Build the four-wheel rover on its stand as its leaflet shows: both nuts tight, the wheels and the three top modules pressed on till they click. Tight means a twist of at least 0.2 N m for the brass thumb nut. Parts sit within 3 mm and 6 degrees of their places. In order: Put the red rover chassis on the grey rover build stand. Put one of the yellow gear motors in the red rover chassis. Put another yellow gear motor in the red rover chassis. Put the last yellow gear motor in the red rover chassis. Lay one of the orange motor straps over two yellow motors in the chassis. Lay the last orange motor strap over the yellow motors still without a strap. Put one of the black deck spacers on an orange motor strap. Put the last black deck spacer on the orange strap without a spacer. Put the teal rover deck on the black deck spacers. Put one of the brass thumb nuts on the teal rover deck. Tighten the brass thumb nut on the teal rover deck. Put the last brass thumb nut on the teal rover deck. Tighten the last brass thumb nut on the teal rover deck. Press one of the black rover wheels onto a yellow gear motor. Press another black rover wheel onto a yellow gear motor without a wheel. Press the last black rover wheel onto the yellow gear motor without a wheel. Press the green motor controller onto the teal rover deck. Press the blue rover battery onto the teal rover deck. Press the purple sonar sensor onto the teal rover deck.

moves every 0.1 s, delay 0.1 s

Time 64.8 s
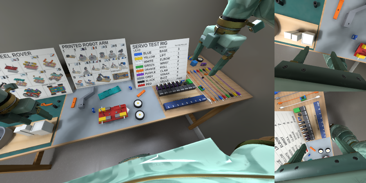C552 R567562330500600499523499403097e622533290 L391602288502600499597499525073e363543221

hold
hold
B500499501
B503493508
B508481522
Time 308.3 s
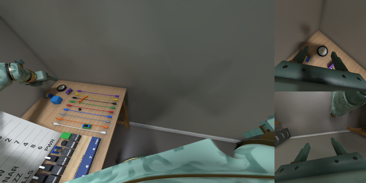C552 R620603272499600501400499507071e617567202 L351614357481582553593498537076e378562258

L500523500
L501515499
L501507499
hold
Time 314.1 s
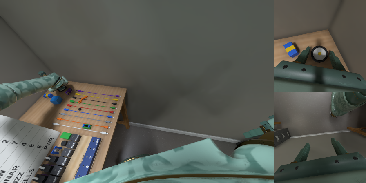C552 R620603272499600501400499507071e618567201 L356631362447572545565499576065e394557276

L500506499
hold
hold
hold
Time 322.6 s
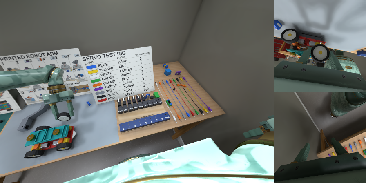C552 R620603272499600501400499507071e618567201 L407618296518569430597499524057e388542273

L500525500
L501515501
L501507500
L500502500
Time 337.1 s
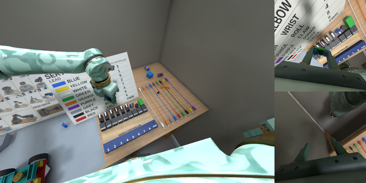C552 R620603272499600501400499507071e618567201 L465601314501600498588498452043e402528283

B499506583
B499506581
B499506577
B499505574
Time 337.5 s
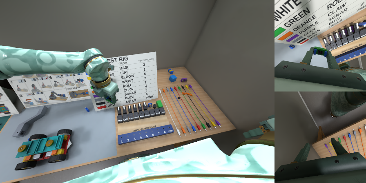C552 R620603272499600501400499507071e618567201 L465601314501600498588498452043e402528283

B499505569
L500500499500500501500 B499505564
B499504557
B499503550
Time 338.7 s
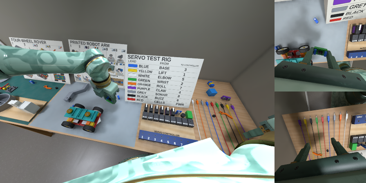C552 R620603272499600501400499507071e618567202 L465601314501600498588499452043e402528283

hold
L493500497500506500500
L485500494500514500500
L473500489500526500500
L463501485500537500500
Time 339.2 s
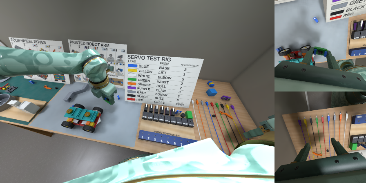C552 R620603272499600501400499507071e617567201 L461601313500600498580499440043e397527280

L458500483500543500500
L456500482499544500500
L455501482499545501500
L457503482499543501500
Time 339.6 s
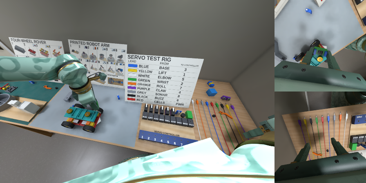C552 R620603272499600501400499507071e618567202 L443602306500600499529499404043e383523267

L465505485499535500500
L475507490499524500500
L487508495500513501500
L495509498500505501500
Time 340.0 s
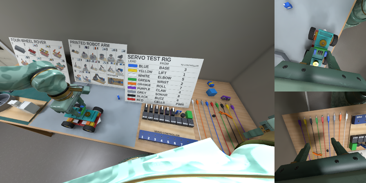C552 R620603272499600501400499507071e618567202 L430604301499600498484498401043e377524258

L499506500
L500502500
hold
hold
hold
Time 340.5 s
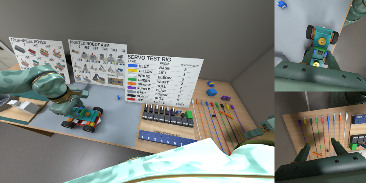C552 R620603272499600501400499507071e618567202 L429606300498600499482498402043e377524258

hold
hold
L499499499
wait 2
L500500500
hold
L500503501
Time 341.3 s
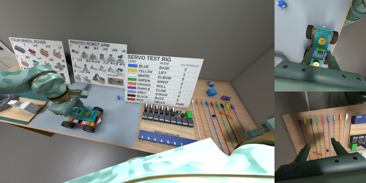C552 R620603272499600501400499507071e618567202 L429606300498600499482498402043e377524258

L499505501
L499507500
L500507500
L500507500
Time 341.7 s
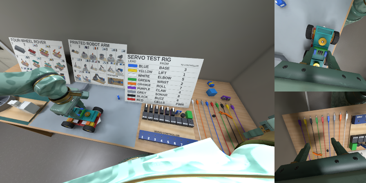C552 R620603272499600501400499507071e618567202 L429609301498600498482498402043e377526259

L500507500
L500505499
hold
hold
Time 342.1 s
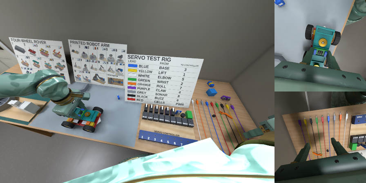C552 R620603272499600501400499507071e618567202 L429610301498600499482498402043e377527259

L501503499
L501504499
hold
hold
L501502499
L501500499
L500499500
L500497500
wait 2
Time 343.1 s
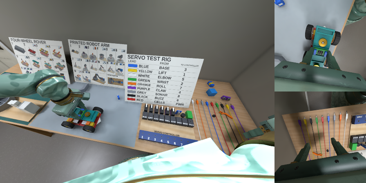C552 R620603272499600501400499507071e618567201 L429610301499600498482498402043e377526259

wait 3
L500499500
L500500500
hold
L500499500500500500514
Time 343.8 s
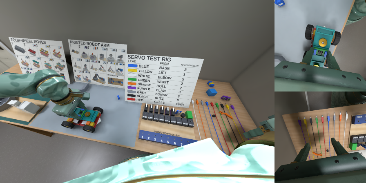C552 R620603272499600501400499507071e618567202 L429610301498600498482498402043e377527259

L500499500500500500512
hold
hold
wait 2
R500489499
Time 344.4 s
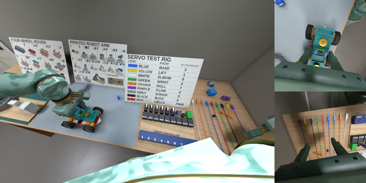C552 R620603272499600501400499507071e618567202 L429610301498600498482498402055e377526259

R500475499
R500455499
R500440498 L500500500
R500435499e518472517
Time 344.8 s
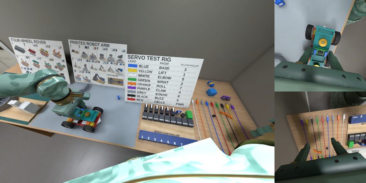C552 R620589272500600501400500507071e622557203 L429610301498600498482498402055e377526259

R499453501e514486518
R498479502e507496511
hold
hold
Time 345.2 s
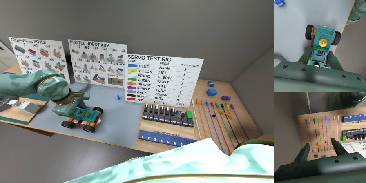C552 R620573272500600501400500507071e626554208 L429610301498600498482498402055e377527259

hold
hold
R500500500
R498502501500499501500
R495504503500498503500
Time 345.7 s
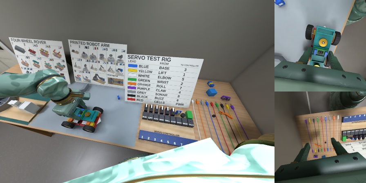C552 R619574272499600501400499507071e626554209 L429610301498600498482498402055e377527260

R491506505500498505500
R488507507500497506500
R485509509500495507500
R482510510500494508500
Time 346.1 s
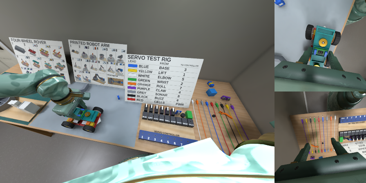C552 R615577274492600500400492503071e627558212 L429610301498600498482498402055e377527260

R478510511499493509500
R475510513499492510500
R472510513499491511500
R469508513499489512500
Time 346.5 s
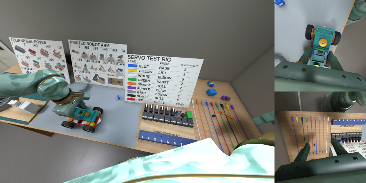C552 R605581280479598497403478492071e628565221 L429610301498600498482498402055e377527260

R467506513498488511500
R466504512498487511500
R465503511498486511500
R465501510497486510500e501510533
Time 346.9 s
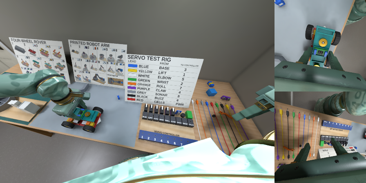C552 R591584285464593489410463476071e629572234 L429610301498600498482498402055e377527260

R466499509498485509500
R468498509499484508500
R470498510501484507500
R472498512502484507500
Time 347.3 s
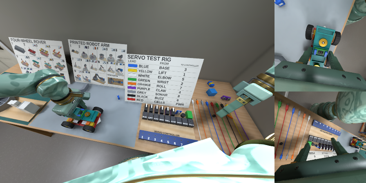C552 R577584289458588477423452458071e629574249 L429610301498600498482498402055e377526259

R473498513504484507500e491508535
R474497515506483507500e489508535
R474497516508483506500e489505534
R474496516508483505500e489502534
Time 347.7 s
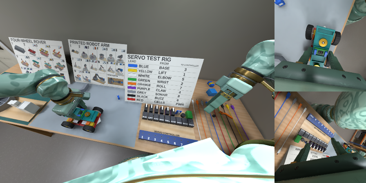C552 R565583295457586471441449438071e625576264 L429610301498600498482498402055e377526259

R475495515508483505500e489498533
R475494515508484504500
R476494514509484503500
R478493513509484501500
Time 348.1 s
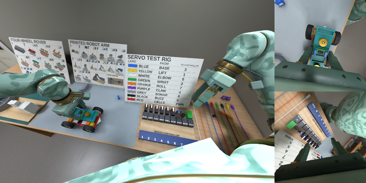C552 R555581301460587471461455420071e620573279 L429610301498600498482498402055e377526259

R480493512509485500500e491483528
R482493512509485500500e493480525
R484493512508486499500e493479524
R486493512508487498500e493478522
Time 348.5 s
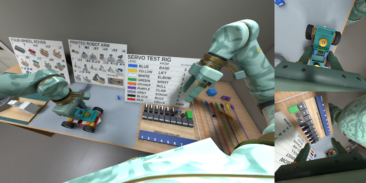C552 R547579306467591473480466408071e617565290 L429610301498600498482498402055e377527260

R488493511508489497500e494476519
R491493510508490497500e494475516
R494494511507490496500e497474513
R496494511507491496500e497473511
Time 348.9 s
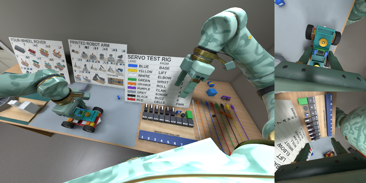C552 R542576311476595478494476403071e614555298 L429610301498600498482498402055e377526259

R498494511507493496500e497473508
R500494510506494496500e499474505
R502494510506495495500e501475503
R504495510506496495500e500477502
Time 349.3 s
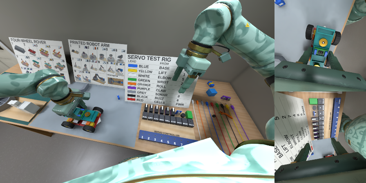C552 R542574316485598485504485401071e614543300 L429610301498600498482498402055e377527260

R505495510505496496500e500478500
R505495509505497496500e500478499
R506495509505498496500e501480498
R507495508504499497500e501483497
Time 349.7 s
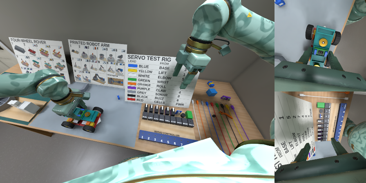C552 R543572320492599492508492401071e614535300 L429610301498600498482498402055e377527259

R507495508503499497500e501484497
R507496507503499497500e502486497
R506496506503499498500e501488496 Le500499500
R506496505503500498500e501490496
